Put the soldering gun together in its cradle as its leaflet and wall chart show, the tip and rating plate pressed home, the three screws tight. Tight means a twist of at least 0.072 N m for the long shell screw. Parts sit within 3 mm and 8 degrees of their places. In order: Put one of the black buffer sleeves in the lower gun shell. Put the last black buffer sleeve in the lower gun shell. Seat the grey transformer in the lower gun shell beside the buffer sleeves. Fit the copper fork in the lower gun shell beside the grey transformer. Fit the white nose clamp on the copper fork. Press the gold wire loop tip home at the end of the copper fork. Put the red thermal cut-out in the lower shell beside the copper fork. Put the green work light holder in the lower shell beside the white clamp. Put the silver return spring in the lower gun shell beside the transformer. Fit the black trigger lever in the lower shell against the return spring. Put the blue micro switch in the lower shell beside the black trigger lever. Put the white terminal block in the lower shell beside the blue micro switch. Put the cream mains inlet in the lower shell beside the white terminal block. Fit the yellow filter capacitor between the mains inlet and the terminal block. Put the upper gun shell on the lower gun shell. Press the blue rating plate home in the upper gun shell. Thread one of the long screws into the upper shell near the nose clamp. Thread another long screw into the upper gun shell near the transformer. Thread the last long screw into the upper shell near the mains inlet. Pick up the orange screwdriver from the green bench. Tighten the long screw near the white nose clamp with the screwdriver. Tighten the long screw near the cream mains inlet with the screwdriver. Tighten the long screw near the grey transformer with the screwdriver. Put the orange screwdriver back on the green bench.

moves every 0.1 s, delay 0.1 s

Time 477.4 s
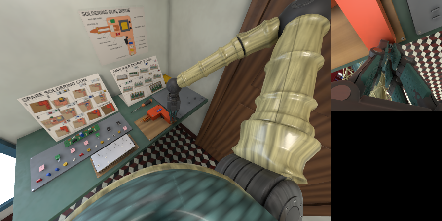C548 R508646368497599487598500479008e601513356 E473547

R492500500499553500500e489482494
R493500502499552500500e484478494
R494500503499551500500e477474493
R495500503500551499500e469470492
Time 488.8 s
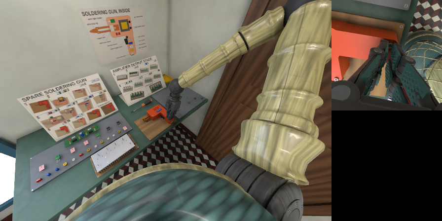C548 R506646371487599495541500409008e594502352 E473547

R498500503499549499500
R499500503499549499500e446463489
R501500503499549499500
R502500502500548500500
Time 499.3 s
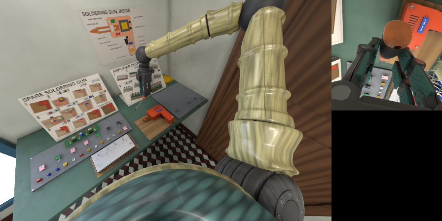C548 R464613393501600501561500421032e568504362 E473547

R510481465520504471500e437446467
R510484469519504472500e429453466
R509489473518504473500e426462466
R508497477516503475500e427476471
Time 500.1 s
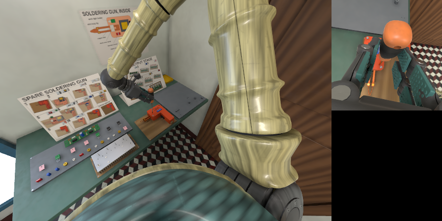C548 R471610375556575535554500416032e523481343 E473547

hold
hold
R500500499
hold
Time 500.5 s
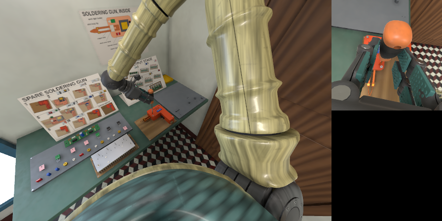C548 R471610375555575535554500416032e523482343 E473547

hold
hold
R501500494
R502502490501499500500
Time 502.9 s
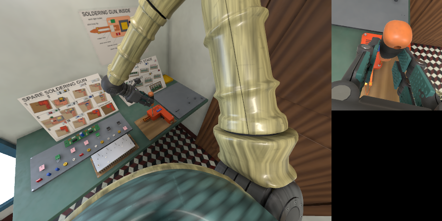C548 R471613372556574537554501416032e520482343 E473547

R499503502499517500500e495510509
R499503504499523501500
R499503504500527501500
R500503504501530501500e496513512
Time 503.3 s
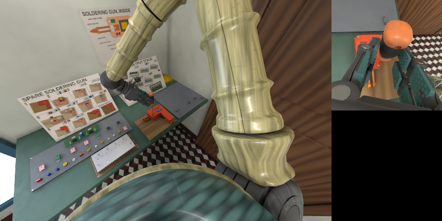C548 R470613373565575516525500403033e517486346 E473547

R500503504501530501500e499514513
R501503505501529501500e502512512
R501503505501529501500e504512512
R501503504501530500500e507511511
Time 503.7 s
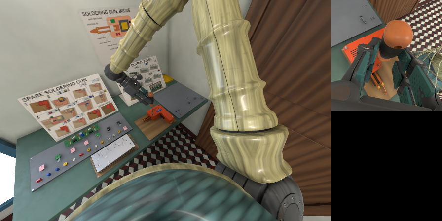C548 R470613375565575487480500402032e518491352 E473547

R502502504501530500500
R502502504501529500500
R503502504501529500500
R503502503501530500500e518505508
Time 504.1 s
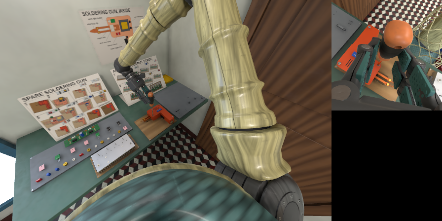C548 R471613377553574459439500420032e523495355 E473547

R504502503502530500500
R504502502502529500500
R504502502501530499500e524501505
R504502502501530499500e526500504
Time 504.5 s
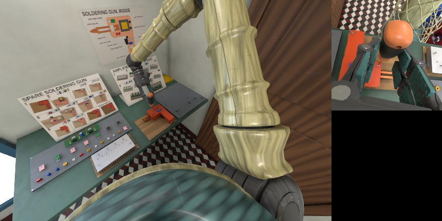C548 R473613378530575441411500455032e533496358 E473547

R505502502501530499500e527498501
R505502501501530499500
R505502500501530499500
R505502500500530499500
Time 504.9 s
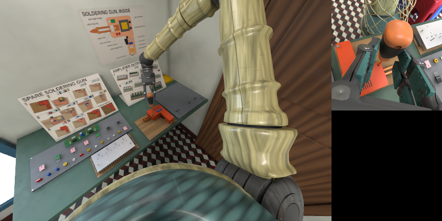C548 R474613379501575434400500499032e546494358 E473547

R504502500500529499500
R504502499500525499500
R503502499500520498500
R502502499500511498500
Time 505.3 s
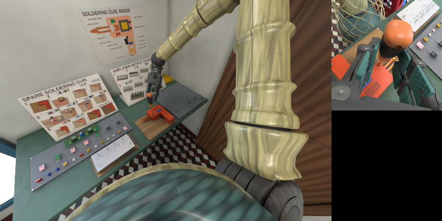C548 R476613379477575438406500535032e556491354 E473547

R501502500500504499500
R500502500
hold
R500502499
hold
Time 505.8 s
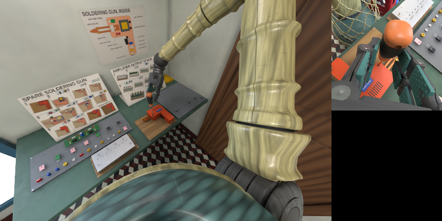C548 R476613379475575438407500538032e557491354 E473547

R500502499500502499500
R501502499500507499500
R502502498500513499500
R503502498500519499500e520493490
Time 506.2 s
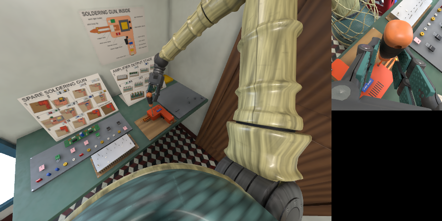C548 R476613379471575440410500544032e560489352 E473547

R504502498500524499500
R504502497500525498500
R503502497500525498500
R502502497499522499500
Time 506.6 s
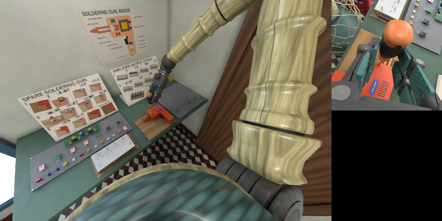C548 R477613378453575454430500571032e570485346 E473547

R502502498499518499500
R502502499499511499500
hold
hold
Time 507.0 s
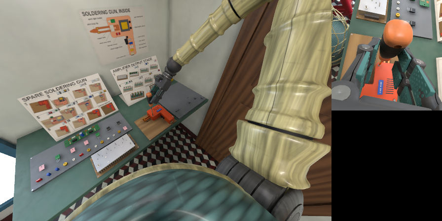C548 R478613377445575464445500584032e574484344 E473547

R499494500
R499488500500500499500
R499485500500492500500
R500487501499483501500
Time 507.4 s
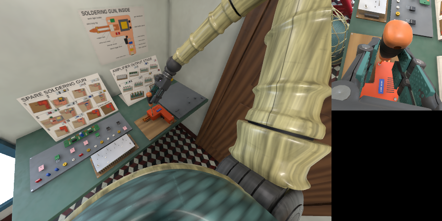C548 R478611377446576463444501583032e572481341 E473547

R500497504499474500500
R498502506499468500500e477517524
R497502505499465500500
R497501502500465500500
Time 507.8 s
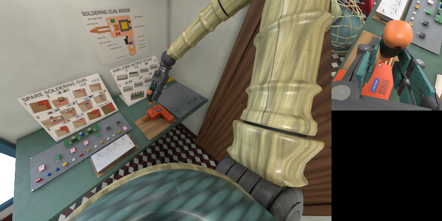C548 R478609379466575444415501553032e562487350 E473547

R497500501500466500500
R497501501500467500500
R497501502499471500500
R498501501499477500500
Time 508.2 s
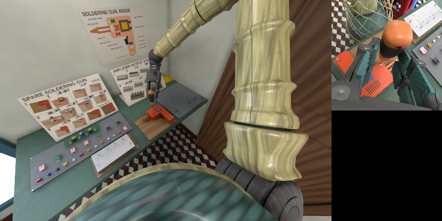C548 R477609380497575434400501506032e548492356 E473547

R498500500500484500500
R499500499500489500500
hold
hold
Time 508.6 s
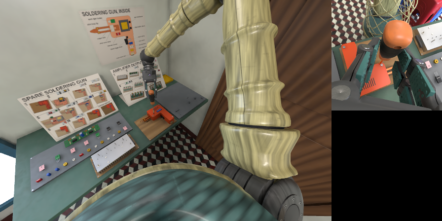C548 R476609380512575435401501484032e543493357 E473547

hold
hold
hold
R496501497501500500500
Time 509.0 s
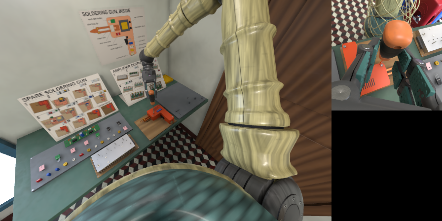C548 R476610380511575435401501484032e543493357 E473547

R492503495502499500500
R494505496502499500500e498501501
R497506499e501504503
R500507500e500504503
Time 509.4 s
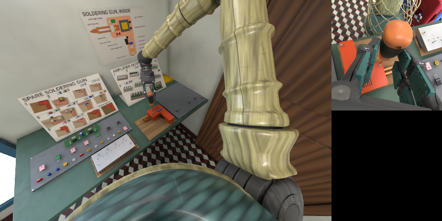C548 R474612379512576437402501483032e542494357 E473547

R500507500
hold
R500503499
hold
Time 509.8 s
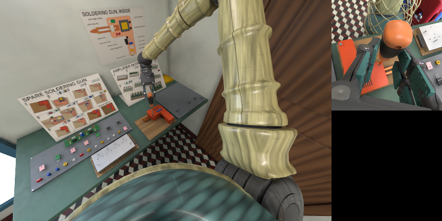C548 R474613379512576436402502483032e541494358 E473547

hold
R500503500
hold
R500503500501502500500
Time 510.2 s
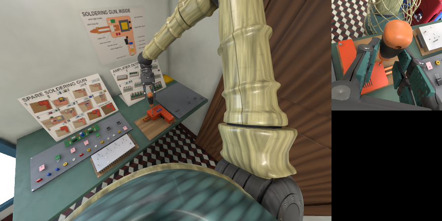C548 R474613379512576436401501483032e541494358 E473547

R501503500501507501500
R502504500501514501500
R503504500501520500500
R504504499501524500500
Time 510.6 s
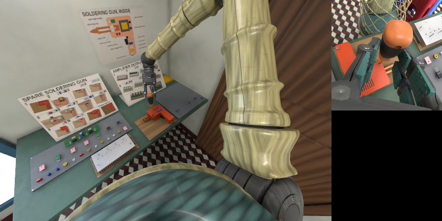C548 R475613379499576435400501502032e547493357 E473547

R504504499501525500500
R504504499501526499500
R504504499500526499500
R504504498500526499500e526492489
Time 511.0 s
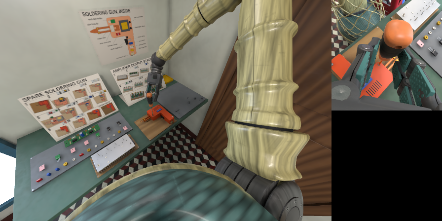C548 R476613379474576440408500540032e558490353 E473547

R504504498501526499500e525491487
R504504498500526499500e522490486
R504504497500525499500e520490485
R503503497500525498500e518489484
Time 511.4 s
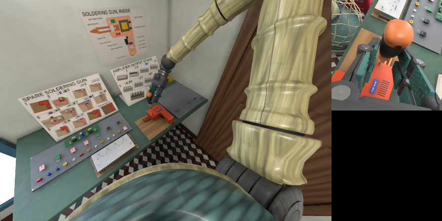C548 R477613378453576455430500572032e570486347 E473547

R503503497500522498500
R502502497500517499500
R501502498499510499500
R500502500499504499500
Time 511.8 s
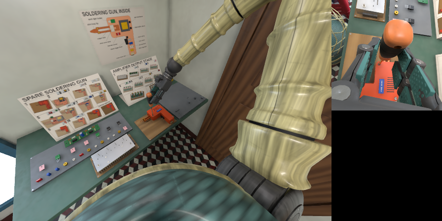C548 R478613377444576467449500586032e575483343 E473547

hold
hold
R500502499
hold
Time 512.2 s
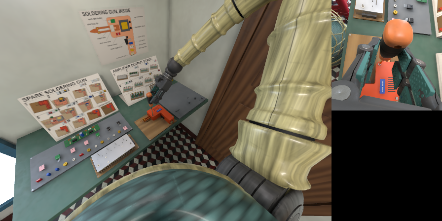C548 R478613377444576467450500586032e575483343 E473547

R500501500
R499494500
R499488501500502499500
R497486504
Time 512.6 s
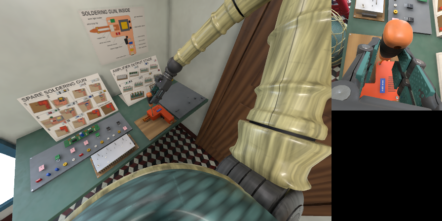C548 R478613376446577468450501587033e573481340 E473547

R496485508
R500493506
hold
hold
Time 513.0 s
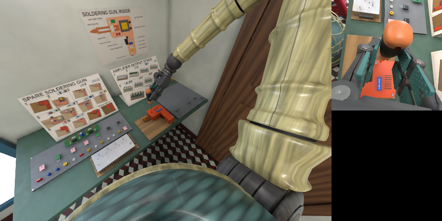C548 R477609379444576468451501587032e573481340 E473547

hold
hold
hold
hold
